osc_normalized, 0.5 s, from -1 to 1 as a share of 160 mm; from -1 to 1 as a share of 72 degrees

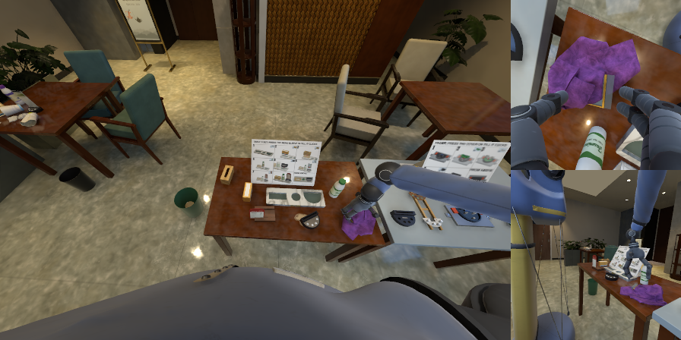R 540 -516 863, 8 -22 -97, -36 90 -23, 86, tips 0 -59 176, 15 50 178, -15 49 178. Base. Camera 129 -4 1741, 60 5 -80, 8 -100 -1

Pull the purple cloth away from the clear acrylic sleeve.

[-0.001, 0.017, -0.166, -0.010, -0.002, 0.012, 0.40, 0.000, 0.105, 0.000, 0.000, -0.112, 0.001, 0.000, -0.110, 0.001, 0.000, 0.000, 0.000]
